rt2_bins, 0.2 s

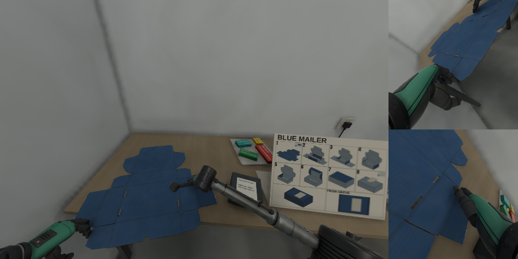R 507 -78 751, -13 -13 -98, 99 5 -13, 30, tips 55 104 75, 27 144 96, 4 154 101, -17 145 97, -40 123 85. L 377 342 748, 13 -5 -99, -90 41 -14, 39, tips 15 -20 124, 21 -73 125, 4 -75 125, -12 -77 122, -27 -79 109. Base. Camera 165 -9 1289, 86 -9 -50, -9 -100 2

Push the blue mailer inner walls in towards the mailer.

0 110 125 128 128 127 117 179 128 128 128 128 128 128 129 125 130 128 128 128 128 128 128 134 131 128 129 128 115 139 128 128 128 128 127 129 128 128 128 128 128 128 128 128 128 128 128 128
